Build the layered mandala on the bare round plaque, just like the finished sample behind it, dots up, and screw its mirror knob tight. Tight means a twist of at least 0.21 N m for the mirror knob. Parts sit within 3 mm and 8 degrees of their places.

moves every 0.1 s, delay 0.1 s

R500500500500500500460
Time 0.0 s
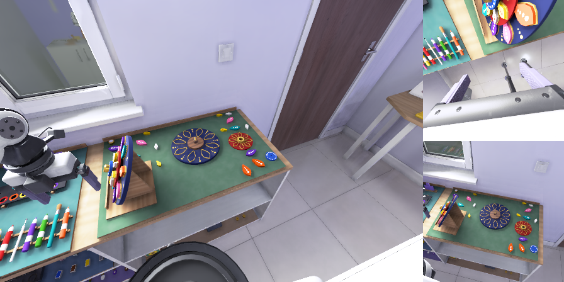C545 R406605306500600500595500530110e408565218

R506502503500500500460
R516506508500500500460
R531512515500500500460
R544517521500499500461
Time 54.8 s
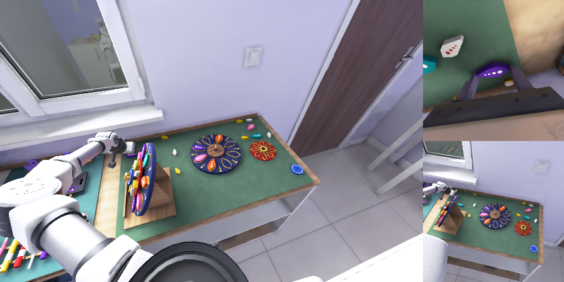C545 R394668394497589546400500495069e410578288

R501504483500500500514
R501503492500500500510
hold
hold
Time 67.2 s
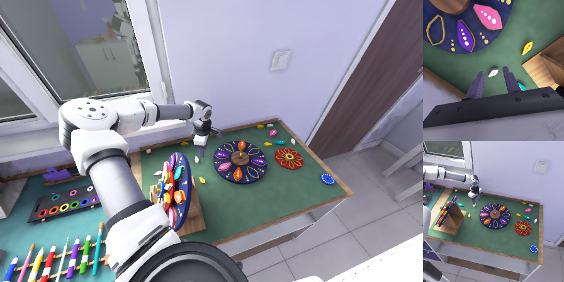C545 R489649379500600498479498402041e438553316

hold
hold
hold
hold
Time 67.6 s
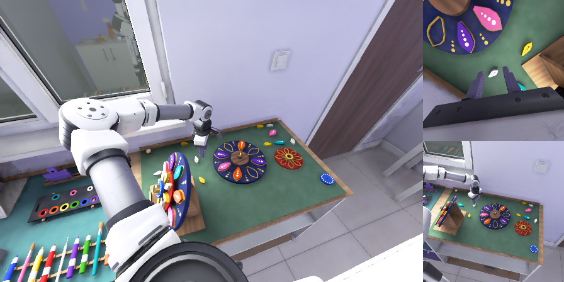C545 R489649379500600498479498402041e437553316

R498500499500499501500
R488503497500497504500
R475507493499494509509
R459510489499488517500e498499498
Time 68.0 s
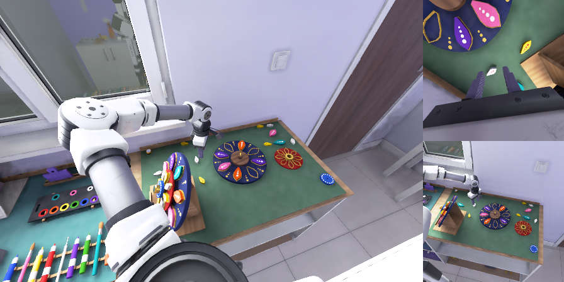C545 R486650379496600498481498402041e437553316

R449512486500483524500e498507501
R444514485502481528500e496512501
R445514485503482527500e496515502
R456515489503487519500e494515500
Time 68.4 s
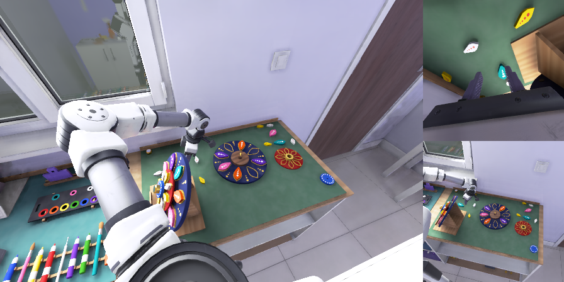C545 R466654373466594495504497400050e436554315

R470516492501493510500
R484512496
R493507498500500501500
hold
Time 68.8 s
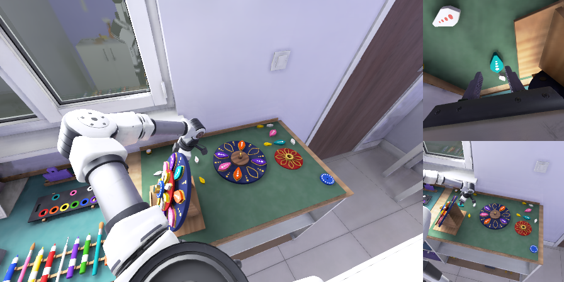C545 R455660371455589493514500401050e434559315

R500501500
hold
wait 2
R493505495500499501495
R486510490
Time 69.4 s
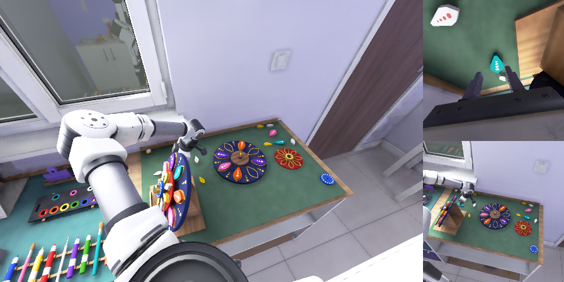C545 R455660371454589494513500401050e434559315

R484513491
R489513495
R493513499
R494513499
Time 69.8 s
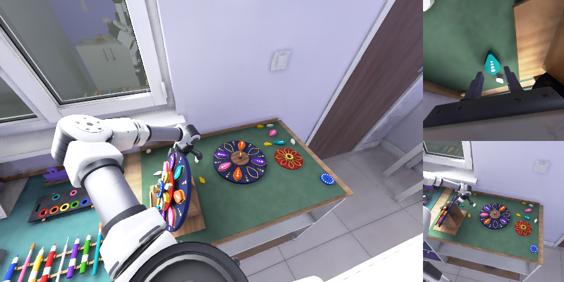C545 R450665368454588493514500401045e431561313

R495509500
R496506500
hold
hold
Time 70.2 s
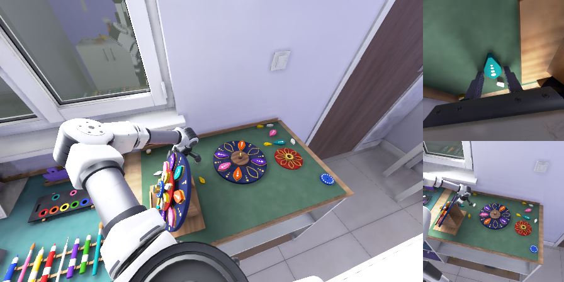C545 R448668368454588493514500401045e431563313

R500500500500500500485
hold
hold
hold
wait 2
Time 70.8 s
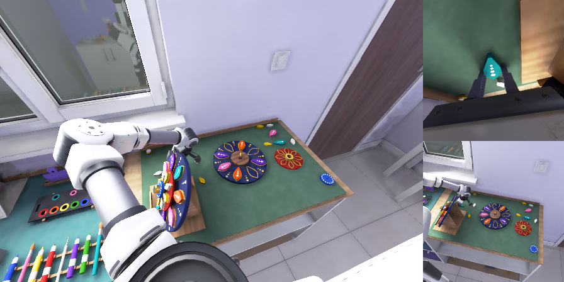C545 R448668368454588493514500401035e431563313

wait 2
R497498510
R494497520
R492499525
R493502521500500500514
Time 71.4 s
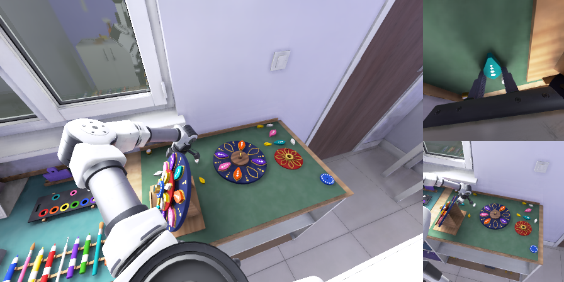C545 R447668373454588493514500401035e432564314

R495502513501500500510
hold
hold
hold
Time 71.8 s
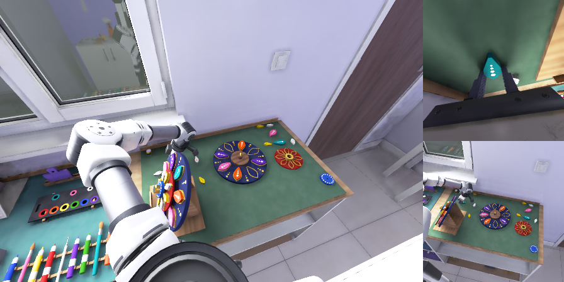C545 R445669377454589494514500401040e433566316

hold
R501499500
R505491501
R510482501500501498507
R515475502501503487500
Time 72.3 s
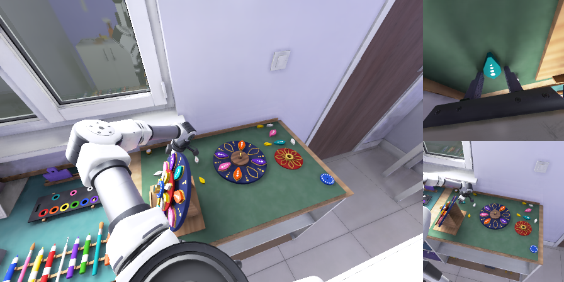C545 R446667377454588494514500401045e434566316

R515474502502504475500
R505478501503505468500
R495485499503506469500
R489497498503504478500
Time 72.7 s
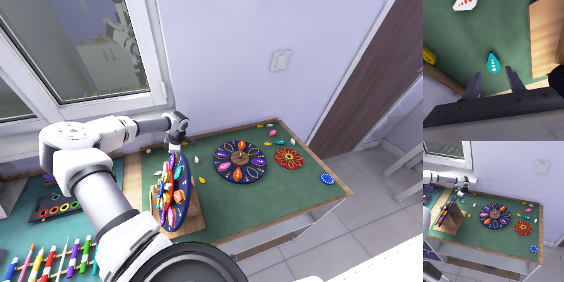C545 R451658378479598497509499400052e425562307

R489508499502502488500
R494511499
R497507500
R499503500
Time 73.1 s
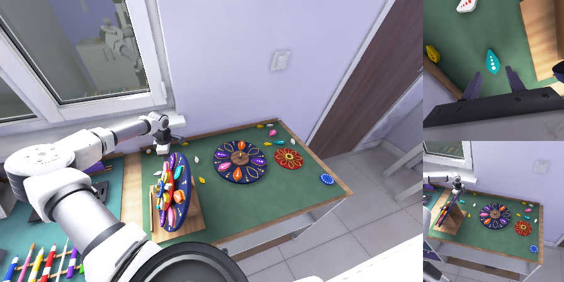C545 R447659377500600500505500400052e417567298

hold
hold
hold
hold
R501510500500501500494
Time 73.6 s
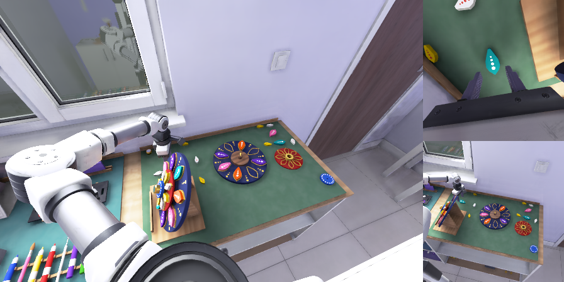C545 R447660377500600500505500400052e417568298

R502519500
R502522500
R501517501500500500504
R500511500
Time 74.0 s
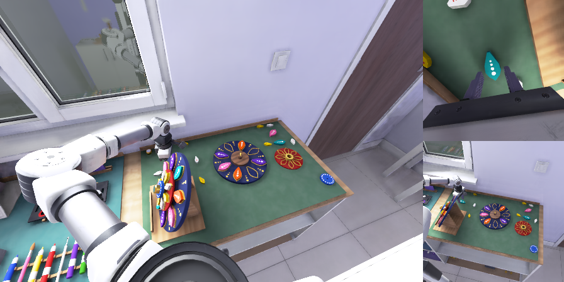C545 R447666377500600500504500400046e418571300

R499507500
hold
R500501500
hold
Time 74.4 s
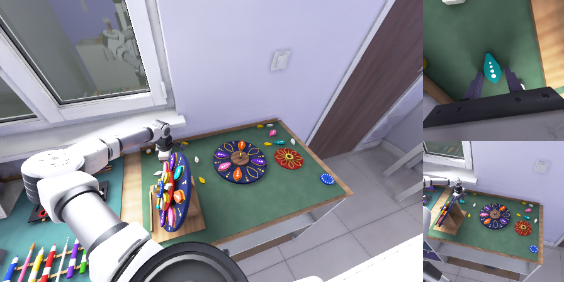C545 R447669377500600500504500400046e418573300

R501500500500500500479
R500500500
hold
hold
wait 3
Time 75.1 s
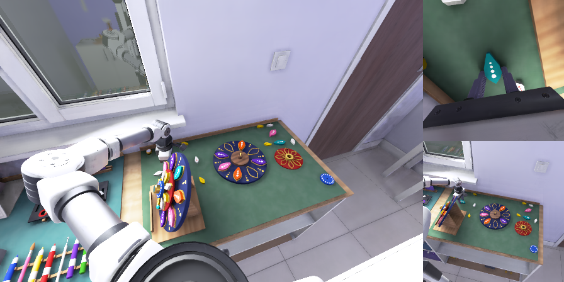C545 R447669377500600500504500400035e418573300

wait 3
R501489500500501500500
R505477500500502500500
R519467502500507500500
R537468503500513500500
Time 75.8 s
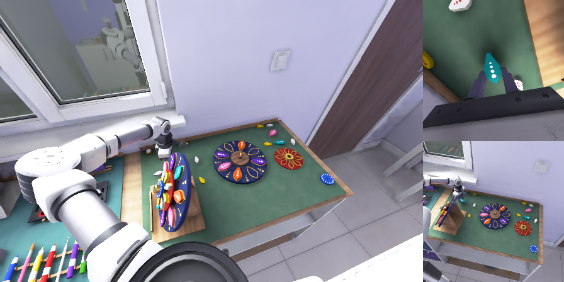C545 R449663377500600500503500400035e418570300

R555479505500520500500
R564491506499525500500
R568499509499528500500
R567500513500530500500
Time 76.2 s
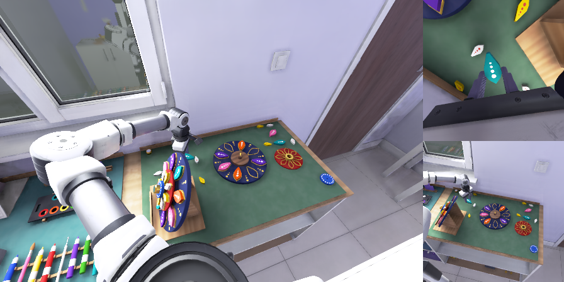C545 R470656379500600500474500403035e423566306

R566500519500531500500
R564500525500531499500
R561500532500529499500
R557500536501527500500
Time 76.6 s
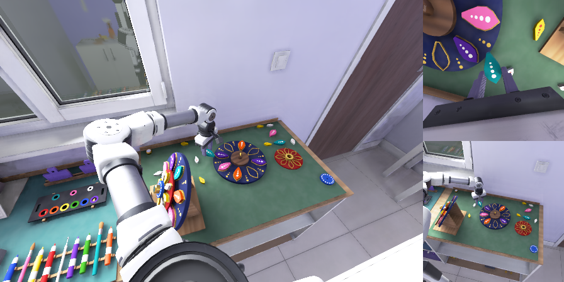C545 R496656387500600499436499423035e438569320

R554501538501523500500
R549503535501519500500
R535509526501512500500
R520513516
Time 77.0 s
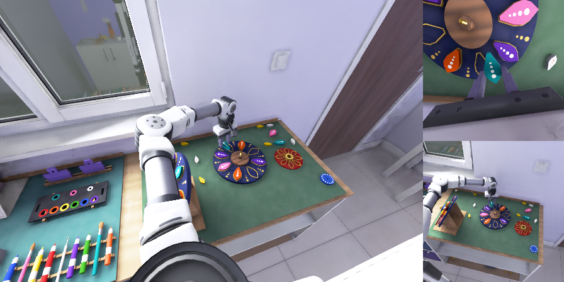C545 R517657401500600499416499446035e460575333

R506512507501501500500
R501507503
hold
hold
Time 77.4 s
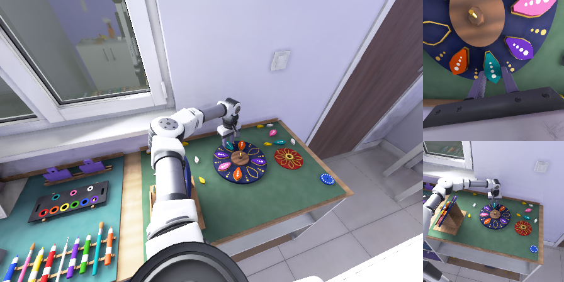C545 R520661404500600500415500448035e467578335

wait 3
R500502502
R501504503
R501507503
R501507502
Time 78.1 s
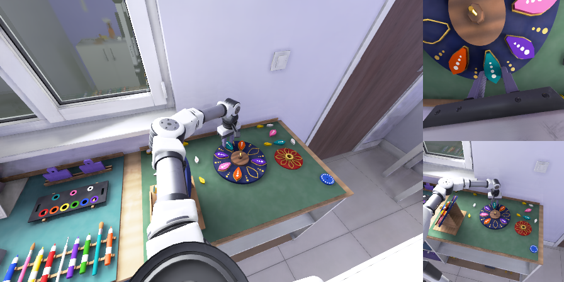C545 R520661405500600500415500448035e467579335

R500506501
R500505500
R500504499
R500504499
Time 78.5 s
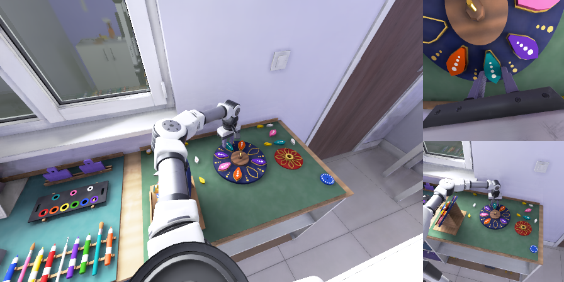C545 R520664405500600500415500448035e468580335

hold
hold
hold
R500500500500500500515
R500500500500500500506
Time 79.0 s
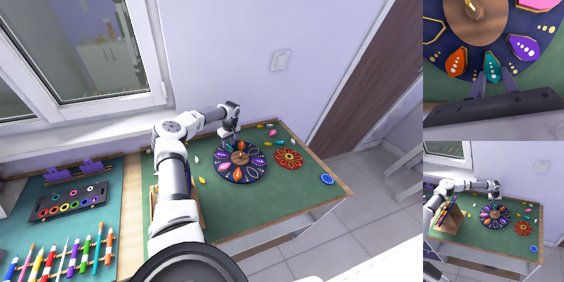C545 R520665405500600500415500448035e468581335

hold
hold
hold
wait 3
R500491500
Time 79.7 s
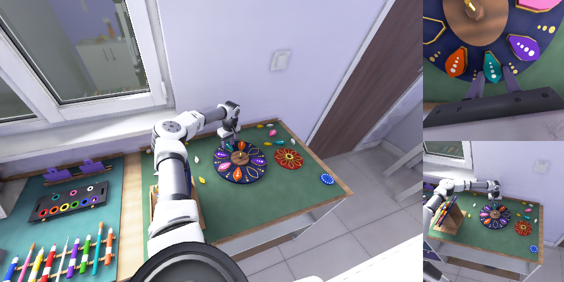C545 R520665405500600500415500448041e468581335

R501481500
R502468502
R504463503
R507469506
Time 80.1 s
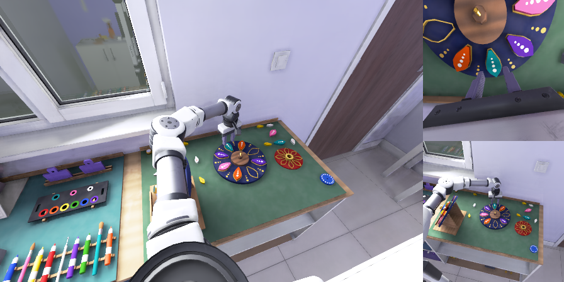C545 R521656406500600500415500448041e468577335

R510480507
R507492505
R503497502
hold
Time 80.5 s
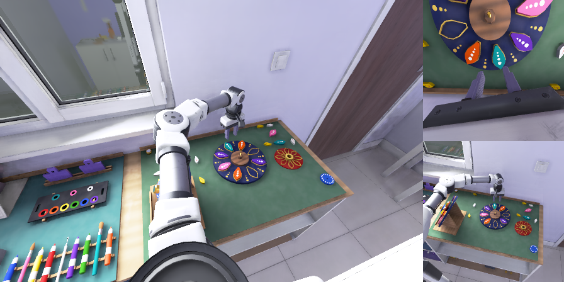C545 R523649408500600500415500448041e471573336

hold
B499498500
B498495500
B497489500
B496483500
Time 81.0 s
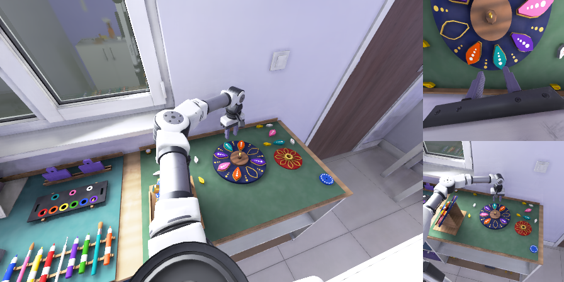C545 R524649408500600500415500448041e471573336

B495477500
B493472500
B492467499
B491463499
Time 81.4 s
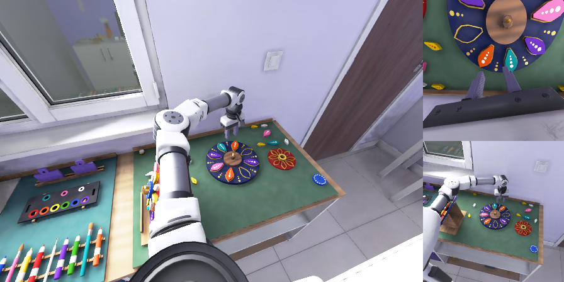C545 R524649407500600500415500448041e469573336

B490460499
B489457500
B489455500
B489454500
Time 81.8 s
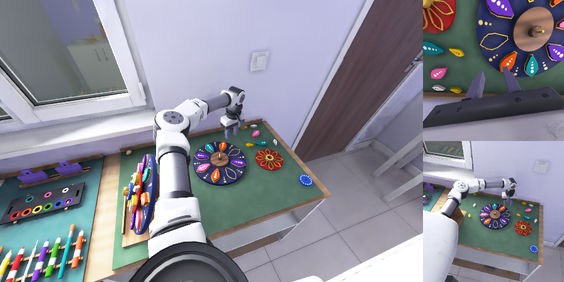C545 R524649408500600500415500448041e469573336

B489454499
B489455499
B489456500
B489458500
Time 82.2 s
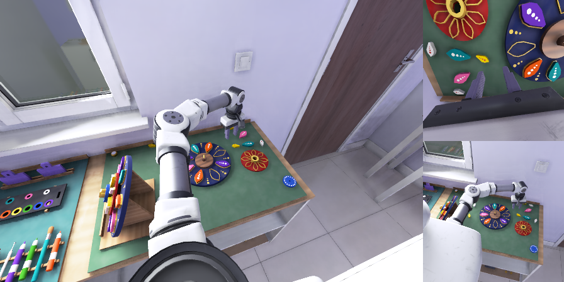C545 R523649408500600500415500448041e469573336

B490461500
B491465499
B493470500
B494474500
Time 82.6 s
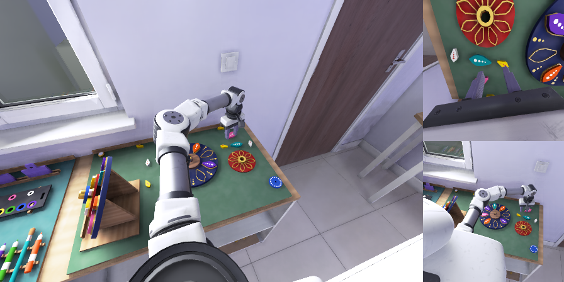C545 R523649408500600500415500448041e469573336

B495480500
B496485500
B498491500
hold
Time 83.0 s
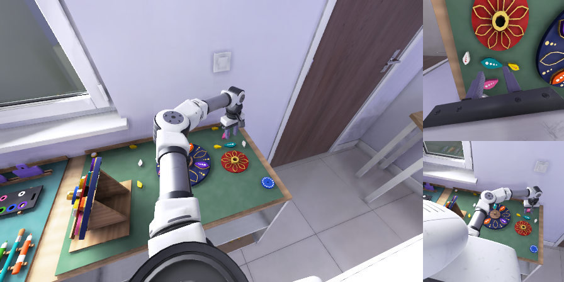C545 R523649408500600500415500448041e470573336

hold
hold
hold
hold
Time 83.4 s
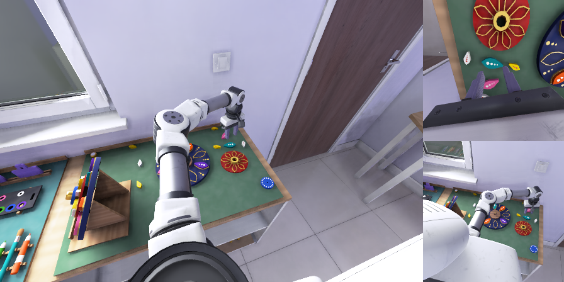C545 R524649408500600500415500448041e471573336

R501502501500492500500
R501504502500482500511
R502507502500469500500
R503508502500460500500
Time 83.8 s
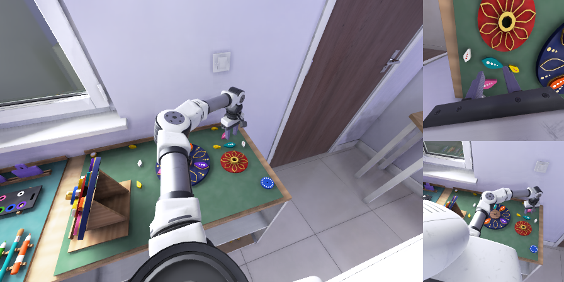C545 R524650408500600500424500435041e472574336

R503508503500454499500
R503508503500452499500
R502508503499452500500
R503509502499456500500
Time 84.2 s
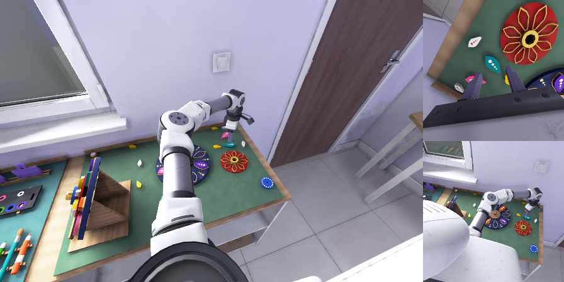C545 R525653409500600500477500403052e474575337

R503513503500470500500
R502517502500484500500
R501514501500494500500
R500507500
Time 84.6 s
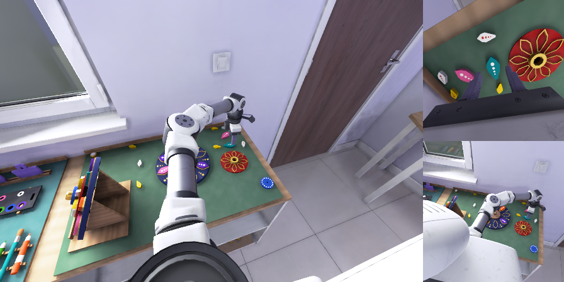C545 R526659410500600499514500401052e477577337

R500502500
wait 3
R500500500
hold
hold
R500510500500501500494
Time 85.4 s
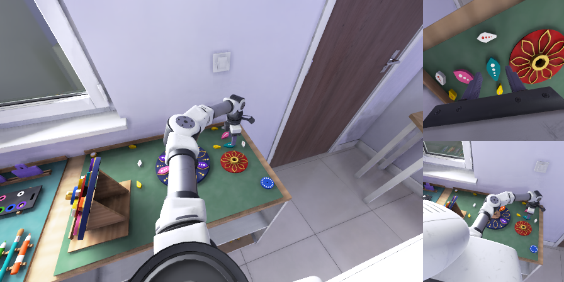C545 R526660410500600500515500401052e477578337

R500519501
R501522501500501500500
R500516501501501500504
R500511500
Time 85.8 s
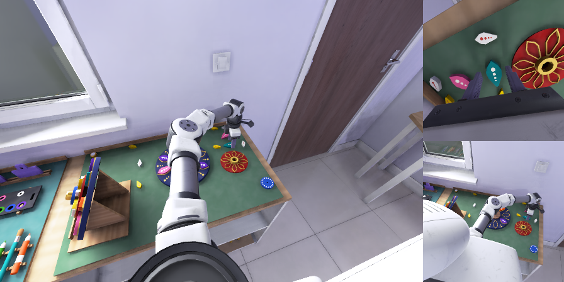C545 R526666410500600500513500401046e479582337

R499507500
hold
hold
R500500500
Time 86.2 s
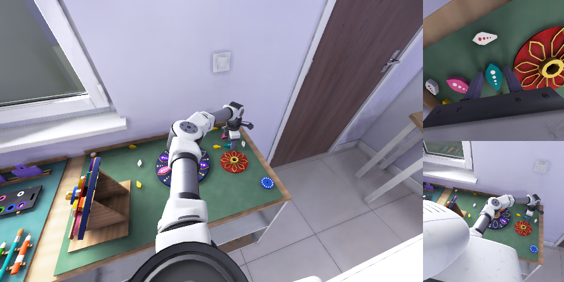C545 R526669410500600500513500401046e479583338

R500500500500500500479
hold
hold
hold
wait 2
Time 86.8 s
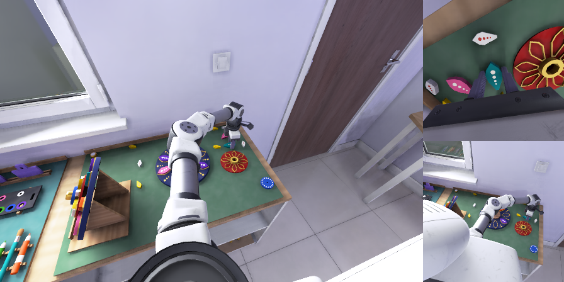C545 R526669410500600500513500401035e479583337

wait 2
R499487499
R496475496500502500500
R484466483500510500500
R471470467499519500500
R458481454499528500500
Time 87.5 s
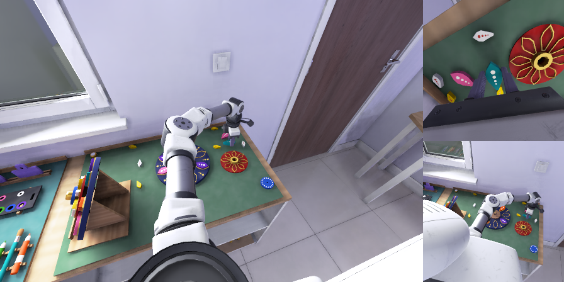C545 R524661408500600501508501400035e473578337

R453493447499534500500
R450500445500538500500
R449501444500539501500
R449501444499539501500
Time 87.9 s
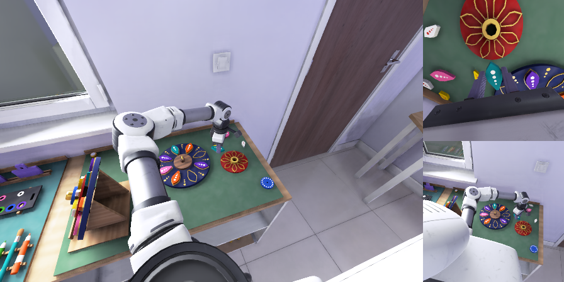C545 R506656388500600501465501406035e447568326

R450501444499537501500
R452502447499532500500
R455504450499526500500
R466508463499517500500
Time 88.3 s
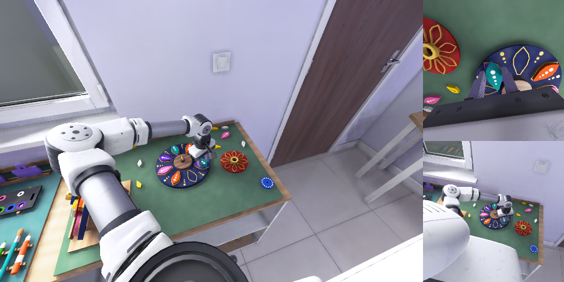C545 R486656367500600501425501434035e426563308

R479512477499509501500
R491512490
R497508497500501500500
R499503500
